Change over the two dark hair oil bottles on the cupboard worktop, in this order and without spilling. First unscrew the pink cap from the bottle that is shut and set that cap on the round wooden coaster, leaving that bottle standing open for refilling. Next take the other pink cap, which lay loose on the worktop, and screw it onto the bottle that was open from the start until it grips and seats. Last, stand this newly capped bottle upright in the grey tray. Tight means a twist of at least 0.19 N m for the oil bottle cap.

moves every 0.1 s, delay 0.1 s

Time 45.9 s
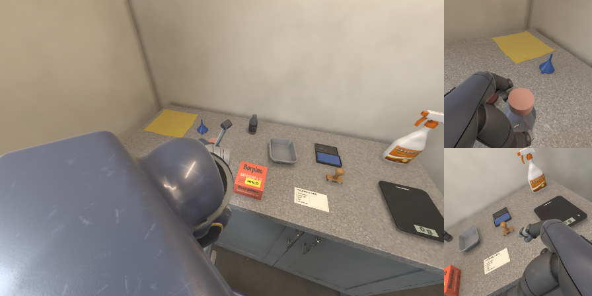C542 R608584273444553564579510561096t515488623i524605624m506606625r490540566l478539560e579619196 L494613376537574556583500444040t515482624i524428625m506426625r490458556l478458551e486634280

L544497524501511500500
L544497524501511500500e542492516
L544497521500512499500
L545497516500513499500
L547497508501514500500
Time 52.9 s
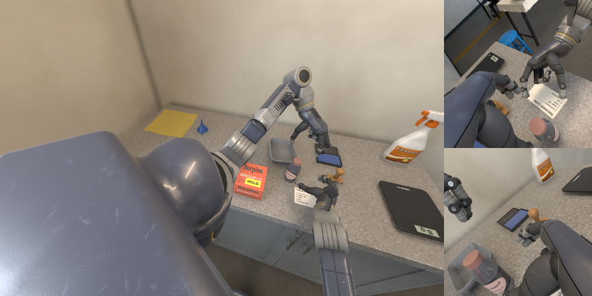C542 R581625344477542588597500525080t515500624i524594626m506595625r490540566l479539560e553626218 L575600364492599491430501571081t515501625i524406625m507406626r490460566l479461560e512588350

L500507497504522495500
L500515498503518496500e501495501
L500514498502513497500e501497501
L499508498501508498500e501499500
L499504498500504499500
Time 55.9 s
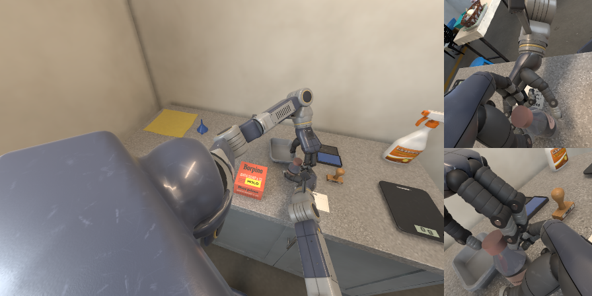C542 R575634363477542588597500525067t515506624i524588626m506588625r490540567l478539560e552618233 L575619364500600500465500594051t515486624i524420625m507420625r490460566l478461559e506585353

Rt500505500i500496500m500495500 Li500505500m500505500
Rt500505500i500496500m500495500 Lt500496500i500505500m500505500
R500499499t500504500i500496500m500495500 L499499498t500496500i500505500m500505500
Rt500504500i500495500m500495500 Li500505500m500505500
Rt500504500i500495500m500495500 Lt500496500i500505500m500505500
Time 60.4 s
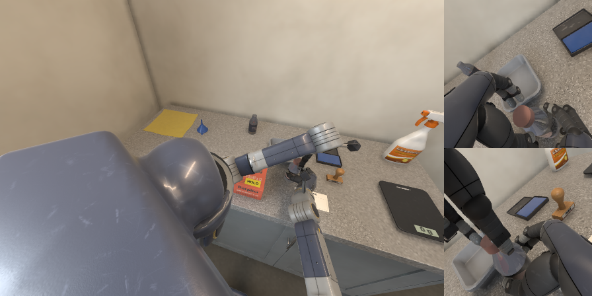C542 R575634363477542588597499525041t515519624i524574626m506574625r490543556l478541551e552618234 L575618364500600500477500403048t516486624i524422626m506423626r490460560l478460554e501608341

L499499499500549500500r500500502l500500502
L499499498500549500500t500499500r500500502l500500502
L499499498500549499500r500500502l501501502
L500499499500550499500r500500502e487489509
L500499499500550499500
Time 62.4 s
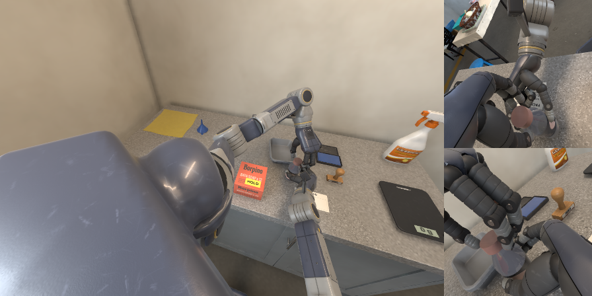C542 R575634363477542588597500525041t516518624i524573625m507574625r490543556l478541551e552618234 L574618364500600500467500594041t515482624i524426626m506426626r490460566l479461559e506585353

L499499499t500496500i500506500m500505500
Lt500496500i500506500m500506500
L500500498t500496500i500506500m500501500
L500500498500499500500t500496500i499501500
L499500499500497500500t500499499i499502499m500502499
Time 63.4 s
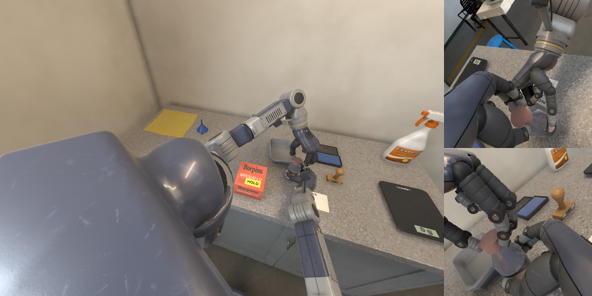C542 R575634363477542588597500525041t516518624i524574625m507574625r490543556l478541551e552618234 L574619364500600500434499575026t514474624i524435625m506433625r490460563l479461557e497592351

L499499498500450500500t503480494i498510497m499511496
L500499499500450499500t503477493i498512497m499512496r500500497
L500498499500450499500r500500497l500500498
L500498499500450500500l500500498e496512491
L500499499500450500500i498512496r500499498l500500498
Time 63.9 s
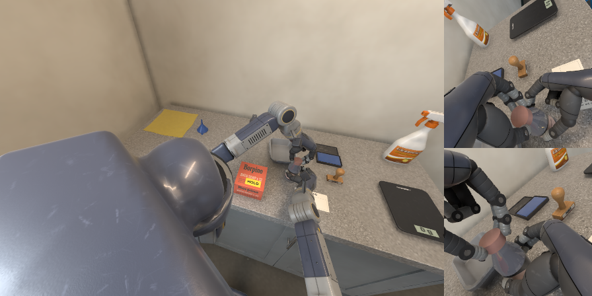C542 R575634363477542588597500526041t516518624i524573625m507574625r490543556l478541551e552618234 L575618364500600500400500490025t515474624i524435626m505434625r490460559l479460554e485605344

L500499499500451500500
L499498499500450500500
Rt503533490 L499498500500450501500r499499499l500499499e532495501
L500498500500451501500
L500498500501456500500
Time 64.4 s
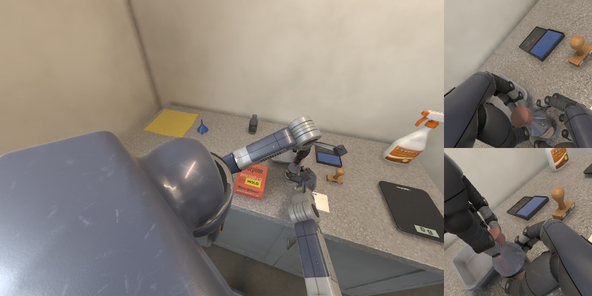C542 R575634363477542588597499526041t516518624i524573625m507573625r490543556l478541551e552618234 L575618364500600500450500413025t515474624i524435625m505434625r490459557l479460552e494608342

L499498499501465500500r500499499l500499499e530492499
L499497498500480500500
L499496499500493500500
L499495499t502480494i498510497m500509496r500499499
L500495498t502484496i498508498m501507497
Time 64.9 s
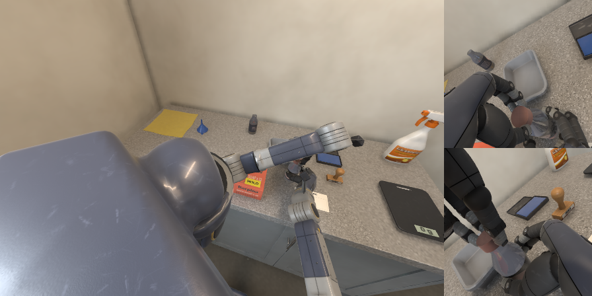C542 R575634363477542588597499525041t516518624i524573625m507573625r490543556l478541551e552618234 L575617364501600500501500400025t515474624i524435625m505434625r490458556l478458551e507604341

L500496498
hold
hold
hold
Rt501517497i498492499m499491498
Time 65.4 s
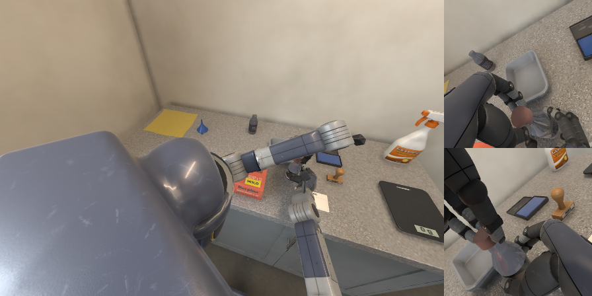C542 R575634363477542588597499525041t517518624i524573625m507573625r490543556l478541551e552618234 L575615364500600500500500400026t515475624i524435626m506433625r490457555l478458550e507604342

R500500499500501501500t499500500i500499500m500499500
Rt500499500i500501500m500501500
R499500498t500498500i500503500m500503500
R499499498t500498500i500504500m500504500
R500498499500500501500t499493500i500508500m500508500r500499502l500499502
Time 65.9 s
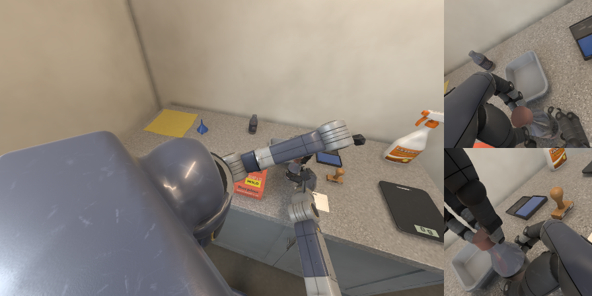C542 R575634363478542588597500525045t517515625i524575626m507575625r490543556l478541551e552618234 L575616364500600500500500400026t515475624i524435626m506433625r490457555l478458550e507604342

R500497499t499486499i500515499m500515500r500497503l501497503
R500497498t499485500i499516500m499516501r500498506l501498505
R501494491t499490500m499511500r500499504
R504490482
R507486472500500499500r500500502l500500502
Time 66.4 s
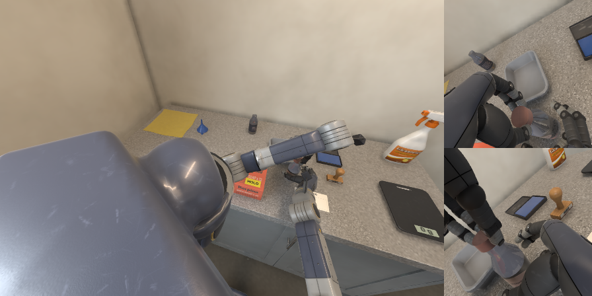C542 R576633362477542588597501525079t515499624i524593626m507593626r490541561l479539556e552619232 L575616364500600500500500400026t515475624i524435626m506433625r490457555l478458550e507604342

R508484466t500501500r500500502
R506484468r500500502l500500502
R504486474r500500502
R503490482r500500502l500500502
R502493488500499499500r500500502
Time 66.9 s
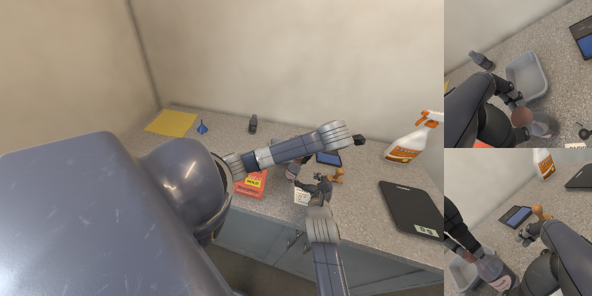C542 R579626347478542588597501524080t515499624i524594626m507594625r490541564l478539558e553626220 L575615364500600500500500400026t515475624i524435626m506433625r490457555l478458550e507604342

hold
R500498497
R500499498
hold
L499498498501500500500
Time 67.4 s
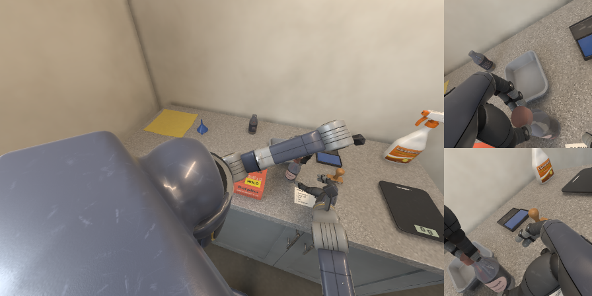C542 R580624343477543588597500525080t515500624i524594626m507594625r490541566l478539560e553627218 L575616364500600500500500400026t515475624i524435626m506433625r490457555l478458550e507604342

L498492498504500496500t501485496i499508498m499507498
L495486501507499492500t501486497i499507498
L482490509510494490500t501487497
L469497518512489488500m500506498
L461503522513487488500e459522488
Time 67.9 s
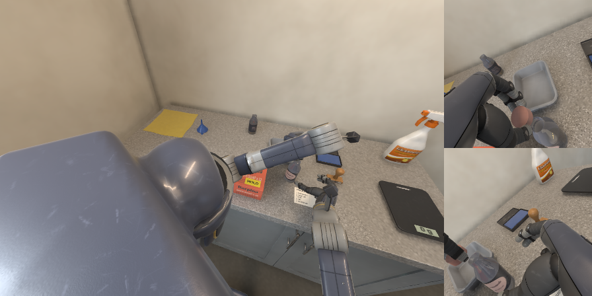C542 R580624343477543588597500525080t515500624i524594626m507594625r490541566l478539560e553627218 L570612368512598513507512401026t515475624i524435625m505434625r490457555l478458550e502606341

L458507522513485489500e459522483
L457508520511484490500i499506498e463522477
L456508519509484491500e467520473
L453508516507483493500i499507498e472518472
L450508512504482495500e478515473
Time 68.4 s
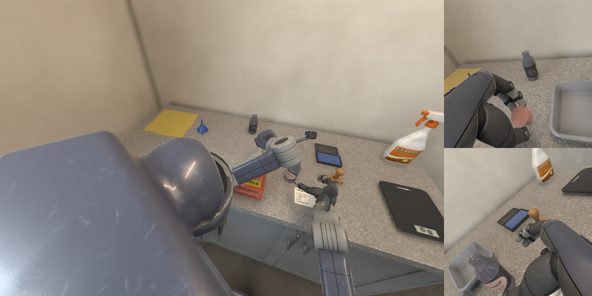C542 R580624343477543588597500525080t515500624i524594626m507594625r490541566l478539560e553627218 L547616381523590538539527412026t515475624i524435625m506434626r490457555l478458550e481619330

L449507509501481496500e484512477
L450507507498481497500t502485496i499508498m500507497e488508481
L451507503497481498500t502483495m500508497e491507483
L452508500497481499500t502485496m500507498e493506484
L451507500496482499500t501483496i498509498e495506485
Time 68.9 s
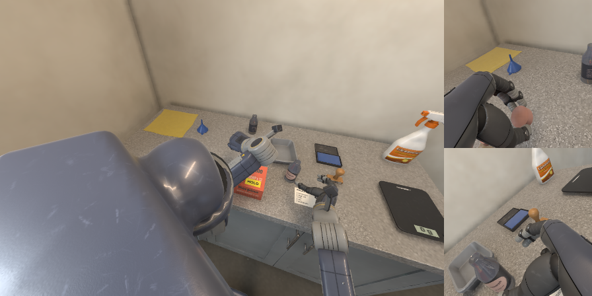C542 R580624344477543588597500525080t515500624i524594626m507594625r490541566l478539560e553626218 L519620385514589544569523432026t516474624i525435625m506434625r490457555l478458550e472625317

L450506501495483499500t501483495m500508497e503508482
L450508501494484499500t501489497i498507498m500506498e509510479
L450510501493485499500t501487497i499508498m500507498e509507483
L449509501491487500500t502485496i499509497m500508497e506504491
L449507500490489500500t502482495e504501498
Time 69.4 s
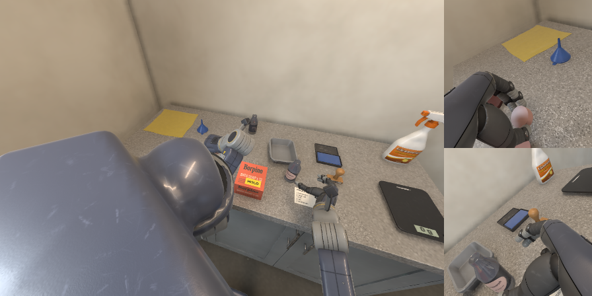C542 R580624344477543588597500525080t515500624i524594626m507594625r490541566l478539560e553627218 L491625386504593536587515453026t515475624i524435626m506433626r490457555l478458550e474630306

L450508500489491500500i498509497m500508497e499499503
L451509500488493500500e498498506
L452510499487494500500e500498508
L455511498487495500500e499497510
L460511499488496501500e498496510
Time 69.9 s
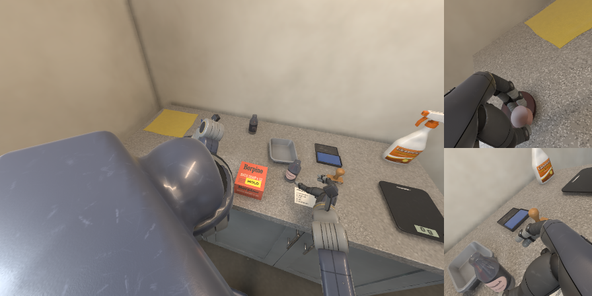C542 R581624344477543588597500525080t515500624i524594626m507594625r490541566l478539560e554626218 L464631385501599514593504465025t515474624i524435625m506434625r490457555l478458550e475629308

L467510500491496501500e500496509
L478510500494497500500e501498504
L488511499497499500500t502485496i499508498m500507497
L494512498t502487497i499507498m500506498
L497513498t502488497i499506498m500505498
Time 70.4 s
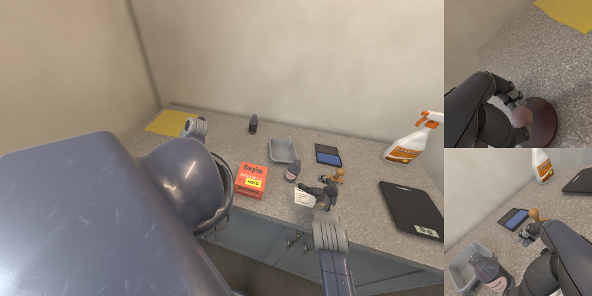C542 R581624343477543588597500525080t515500624i524594626m507594625r490541566l478539560e554627218 L451638385500600500595500468026t515475624i525435625m506434625r490457555l478458550e474628310

L499512498t501488497
L500511498
L500507498
hold
hold
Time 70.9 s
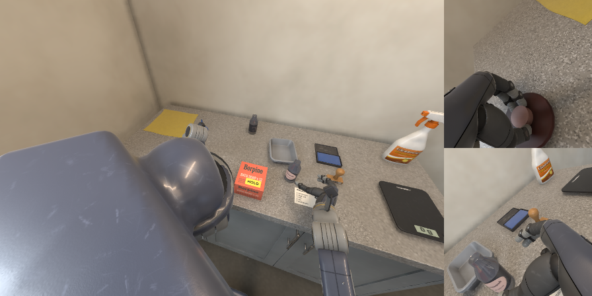C542 R581624344477543588597500525080t515500624i524594626m507594625r490541566l478539560e553627218 L450644385500600500595500469026t516475624i525435625m505434625r490457555l478458550e476630307

L499499499500500500500t501491498i499505499m500504499
Lt500497500i500502500m500501500
Lt500501500i500499500m500499500
L500499499500501500500t500502500i500498500m500498500
Lt500503500i500496500m500497500
L500497499t500504500i500496500m500496500
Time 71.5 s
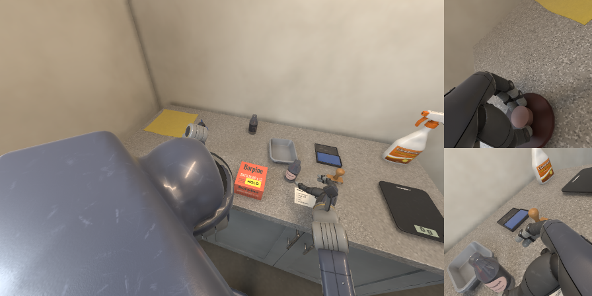C542 R581624344477543588597500525080t515500624i524594626m507594625r490541566l478539560e553627218 L450643385500600500595500468030t515477624i525433625m505432625r490457555l478458550e476630307

L500487498t500511500i500487500m500487500r500502504l500501504
L502476498501501500500t500519500i499480500m500480500r500501503l500501503
L516470499506504501500t500520500i499478500m501479500r500502507l501502506
L533469499511508502500r500501504l500501502
L543472499514510502500t500506500l500500502
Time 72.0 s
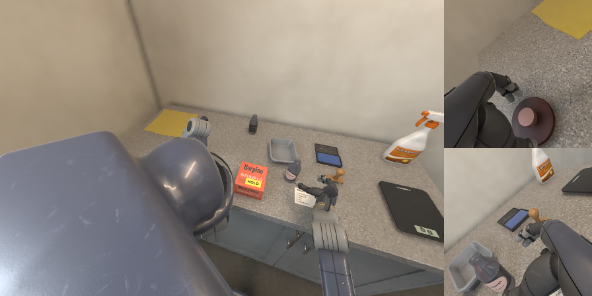C542 R581624343477543588597500525080t515500624i524594626m507594625r490541566l478539560e554627218 L455633385499600507593503464073t515497624i524409626m506409626r490459561l478460555e476629309

L547475500515511502500r500500502l500500502
L548478499513513501500r500500502e505504491
L548482497511515499500r500500502e503503492
L547488494508518496500r500500502l500500502
L548493491504520494500r500500502
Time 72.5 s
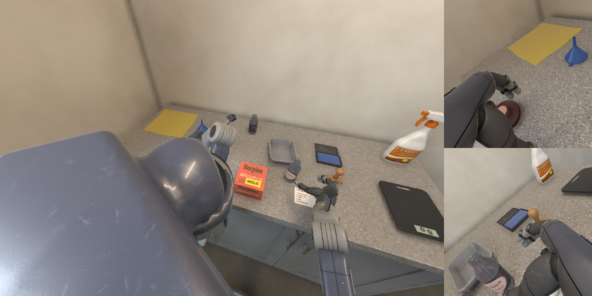C542 R580624344477543588597500525080t515500624i524594626m507594625r490541566l478539560e553627218 L482621386503595530581516444080t515501624i524406625m506406626r490460564l478460558e479631304

L548494491501522493500
L548493491499523491500l501501501
L549492490498524490500
L549491489498524490500
L549491487499523490500
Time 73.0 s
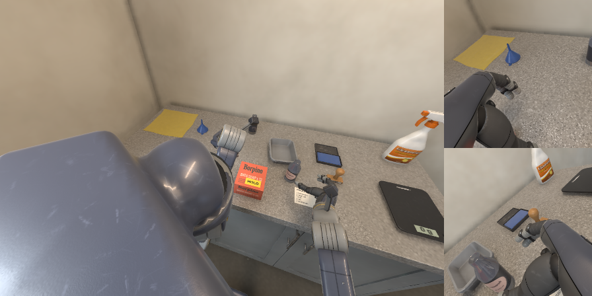C542 R580624344477543588597500525080t515500624i524594626m507594625r490541566l478539560e553626218 L510617381529593524552505415080t515501625i524406625m506406626r490460566l479461560e482631303

L550492485499522490500
L549493484500521489500e500499504
L547493484501520488500
L546493483501519487500
L545493483501519487500
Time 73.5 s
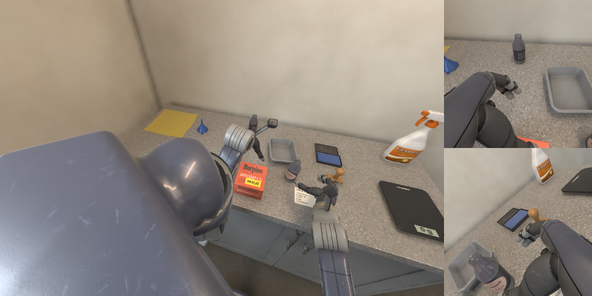C542 R580624344477543588597500525080t515500624i524594626m507594625r490541566l478539560e553627218 L539613373553584507514499401080t515501625i524406625m506406626r490460566l479461560e482631305

L540495485501516488500
L534499487501512490500
L524504491501507494500
L514507495
L506505498
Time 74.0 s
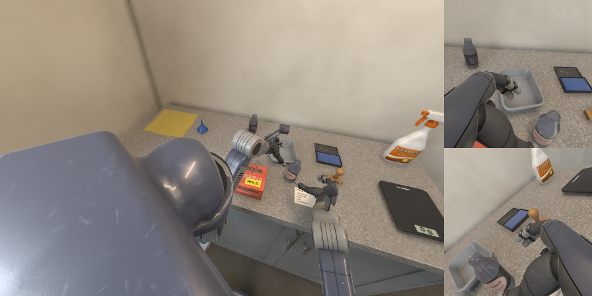C542 R580624344477543588597500525080t515500624i524594626m507594625r490541566l478539560e553626218 L558612366567574494491500400080t515501625i524406625m506406626r490460566l479461560e484632303

L501502499500500500500
hold
hold
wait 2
L507507498t500496500i500505500m500505500
L515516497
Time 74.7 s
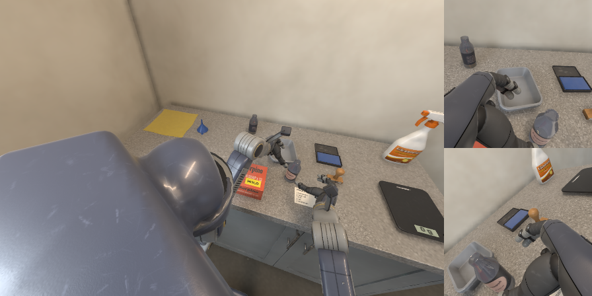C542 R580624344477543588597500525080t515500624i524594626m507594625r490541566l478539560e553626218 L559614366567574494491500400080t515501625i524406625m506406626r490460566l479461560e484632302

L520522496t500496500m500505500
L521525496t500499500i500501500m500501500
L520524495t500494500i500503500m500503499r500500499l500500499
L518521494t500498500i500502500m500501500r499500500l500499500
L514515496t500494500i500503500m500503500r500500499l500500499
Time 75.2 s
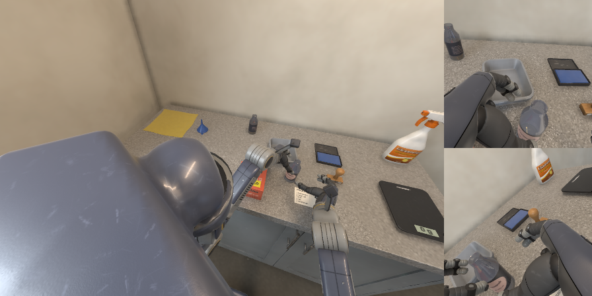C542 R580624344477543588597500525080t515500624i524594626m507594625r490541566l478539560e553626218 L569626365566574494491500400070t515496625i524411625m506412625r490460566l479461560e485633297

L510510498t500501500i500499500m500499500r500500501l500500501
L505504498i500499500
Li500499500
hold
L499499499
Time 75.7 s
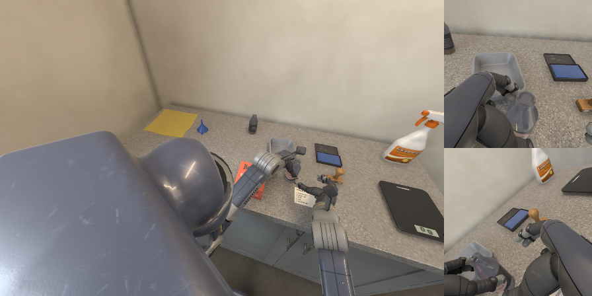C542 R580624344477543588597500525080t515500624i524594626m507594625r490541566l478539560e553626218 L574631364567574494491500400067t515494625i524412625m506412625r490460566l479461560e485633296

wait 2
Lt500496500i500505500m500505500
hold
Lt500496500i500505500m500505500
Lt500496500i500505500m500505500
Lt500496500i500505500m500505500
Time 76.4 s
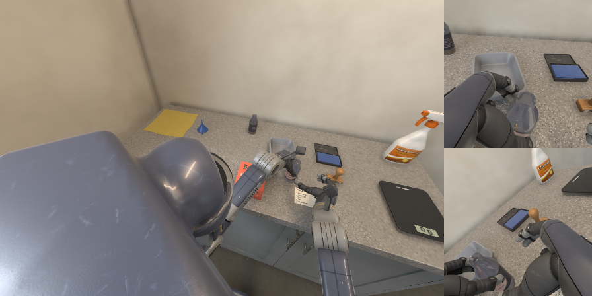C542 R580624344477543588597500525080t515500624i524594626m507594625r490541566l478539560e553626218 L574631364567574494491500400059t515490625i524417625m506417625r490460566l479461560e485633296

Lt500496500i500505500m500505500
Lt500496500i500505500m500505500
Lt500496500i500505500m500505500
Lt500496500i500505500m500505500
Lt500496500i500505500m500505500
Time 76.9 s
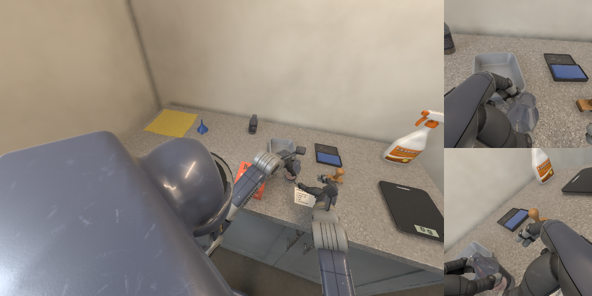C542 R580624344477543588597500525080t515500624i524594626m507594625r490541566l478539560e553626218 L574631364567574494491500400045t515485625i524425626m506425625r490460566l479461560e485633296

Li500502500m500501500l500500499
Lt500488498i499505499m500504499r500500498l500500498
Lt501480496i499508498m500507497r500500497l501500497
Lt501478496i499510498m500509497
Lt502477495i499512497m500512496r500500497l501499497
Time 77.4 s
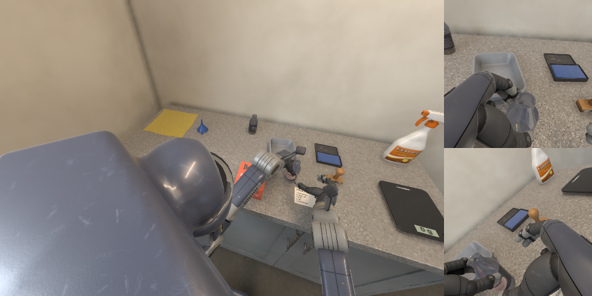C542 R580624344477543588597500525080t515500624i524594626m507594625r490541566l478539560e553626218 L574631364567574494491500400042t515483624i524427625m506426625r490460564l479461558e485633296

Lm499512497r500500497
Ll501500498
Lr500500497l500500498
hold
L500493499m500511497r500500497l500500498
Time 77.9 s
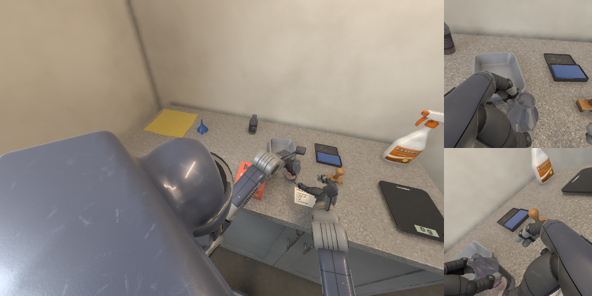C542 R580624344477543588597500525080t515500624i524594626m507594625r490541566l478539560e553626218 L574631364567574494491500400041t515483624i524427625m506427625r490460560l479460554e485633296

L500482499
L496473501500499500500i499511498r500499498l500499498e501496522
L490467507500497500500
L481467514500494500500
L470472519500491500500r499499499l500499499
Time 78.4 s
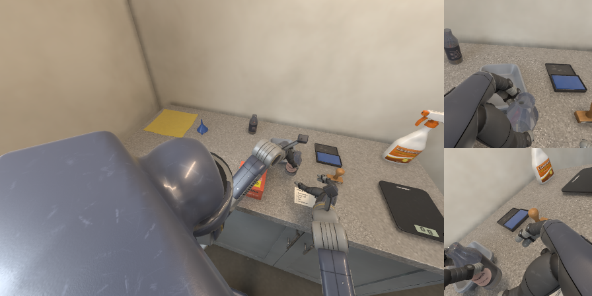C542 R580624344477543588597500525080t515500624i524594626m507594625r490541566l478539560e553626218 L571618367567574497495500400041t515483624i524427625m506427625r490459557l478459552e486631304

L462478522500489500500
L459484522500488500500
L457488522500487500500r500499499
L456491521500486500500
L455495518500486500500e492500497
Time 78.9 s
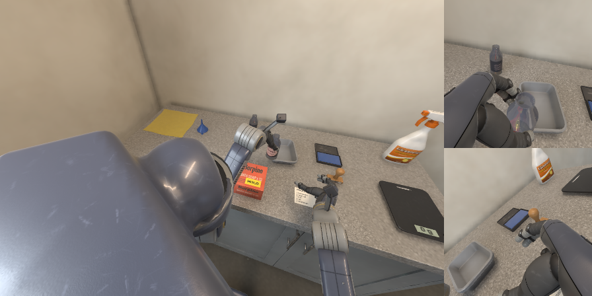C542 R580624344477543588597500525080t515500624i524594626m507594625r490541566l478539560e553626218 L549609380566574512517500402041t515483624i524427625m506427625r490458556l478459551e485630309

L454501514500486500500
L454503512500485500500
L456502512500485500500
L456502512500485501500
L456504510500485501500
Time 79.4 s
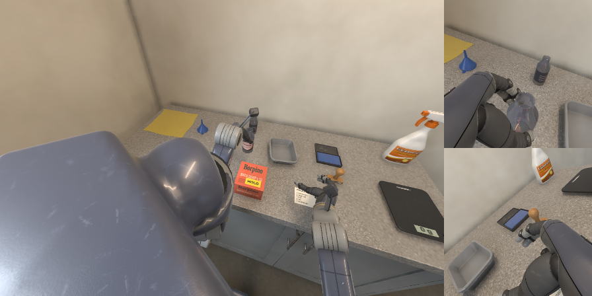C542 R580624344477543588597500525080t515500624i524594626m507594625r490541566l478539560e553627218 L524610389561574529544499410041t515483624i524427625m506427625r490458556l478459551e482631304

L455504510500485500500
L452502511501485500500
L452502512500486500500
L453503512500486500500
L453503511500485501500
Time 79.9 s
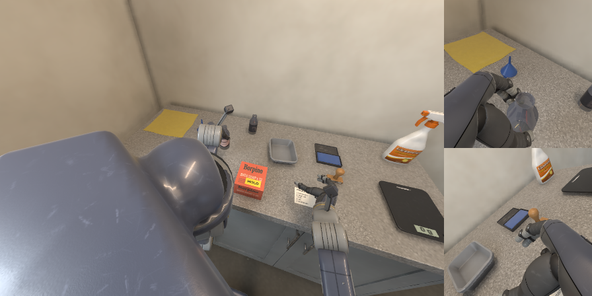C542 R580624344477543588597500525080t515500624i524594626m507594625r490541566l478539560e553627218 L498612397550574544567499426041t515483624i524427625m506427625r490458556l478459551e482632301

L452503510500485501500e494499504
L452502511500485500500e492498506
L453502512500485500500e493497508
L455502513500485500500e494497511
L456502515501485500500e493496513
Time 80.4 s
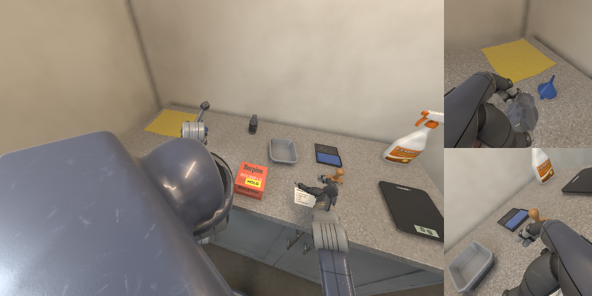C542 R581624344477543588597500525080t515500624i524594626m507594625r490541566l478539560e554627218 L471614404535575556585499448041t515483624i524427625m506427625r490458556l478459551e479631303

L456503516501486500500
L456505515500486501500
L455505513500487501500
L455505513500488500500
L454506514500489500500
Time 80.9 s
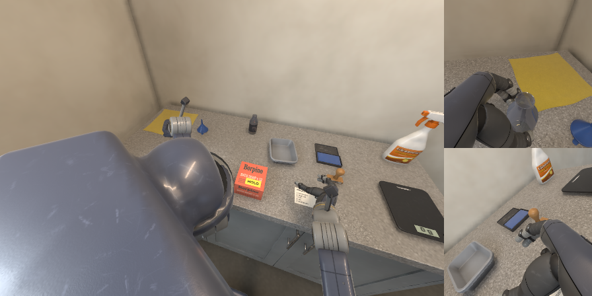C542 R581624343477543588597500525080t515500624i524594626m507594625r490541566l478539560e554627218 L446617413520575564596500471041t515483624i524427625m506427625r490458556l478459551e475628311

L453505515501490500500
L453505515501491500500
L454506514500491501500
L456507514500492501500
L457507515500492500500
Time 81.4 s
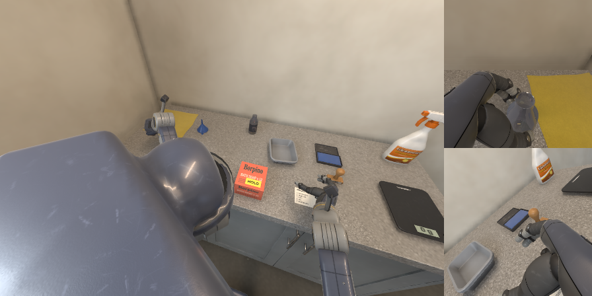C542 R581624343477543588597500525080t515500624i524594626m507594625r490541566l478539560e554627218 L420621422508575566599500489041t515483624i524427625m506427625r490458556l478459551e469623320

L463507512500493500500
L473507508501495500500
L483509504
L492511501500499501500
L498513499
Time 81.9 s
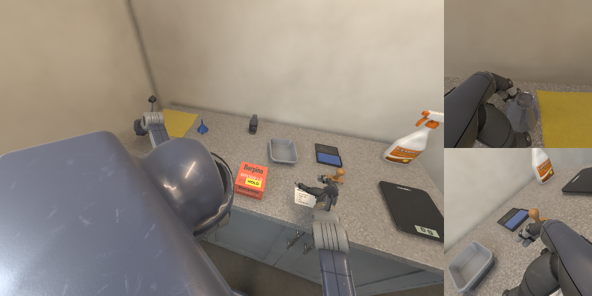C542 R581624343477543588597500525080t515500624i524594626m507594625r490541566l478539560e554627218 L404626428502575567600499497041t515483624i524427625m506427625r490458556l478459551e463616326

L500513498
L500509498
hold
L500500498
hold
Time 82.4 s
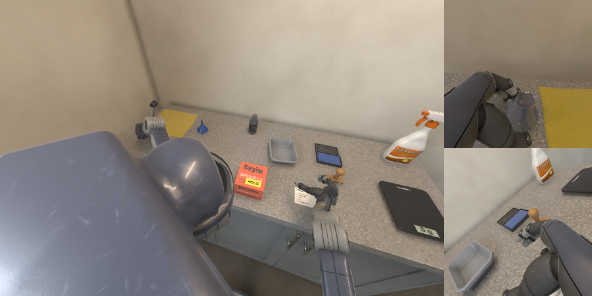C542 R581624343477543588597500525080t515500624i524594626m507594625r490541566l478539560e554627218 L404631428501575566600500498041t516483624i524427625m506427625r490458556l478459551e464618326

hold
Lt500489498i499506499m500506498
Lt499500500i500501500m500501500
L500500498t500501500i500498500m500498500
Lt500502500i500497500m500497500
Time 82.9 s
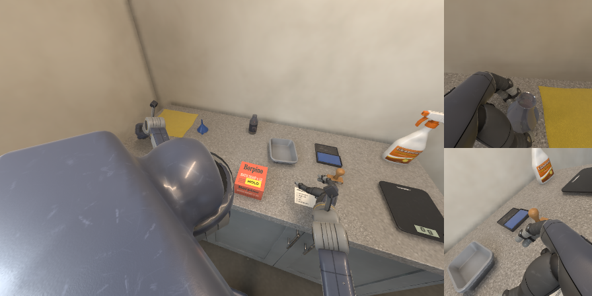C542 R581624343477543588597500525080t515500624i524594626m507594625r490541566l478539560e554627218 L404631428501575566600500498043t516485624i524427625m506426625r490458556l478459551e464618325

L500499498501501500500t500503500i500496500m500496500
Lt500507500i500491500m500492500r500501502l500501501
L499498499500500501500t500514500i500484500m500484500r500503503l501503503
L499496498t499513500i499484500m500484500r500501506l501502505
L499488496r500501504
